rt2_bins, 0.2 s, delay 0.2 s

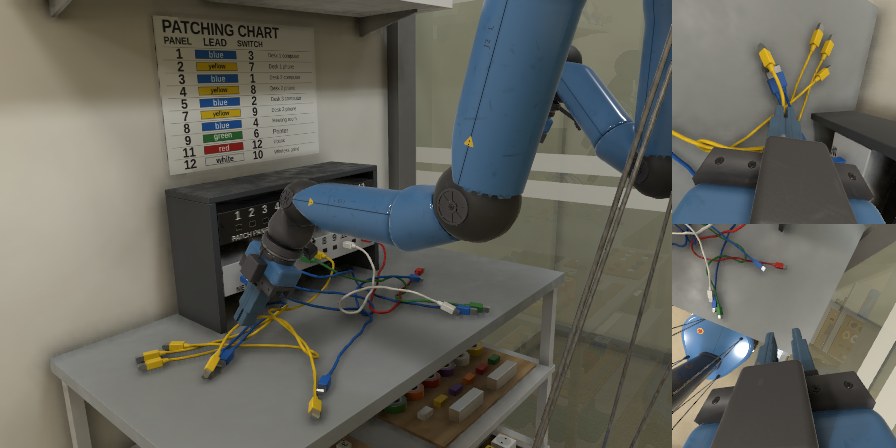R 386 -340 267, 39 7 -92, 56 -81 17, 24. L 568 252 71, 39 30 -87, 92 -11 38, 4. Base. Camera -139 761 437, 67 -70 -24, -73 -69 -4

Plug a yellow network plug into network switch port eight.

0 128 128 128 128 128 128 191 123 127 126 123 126 157 255 128 128 128
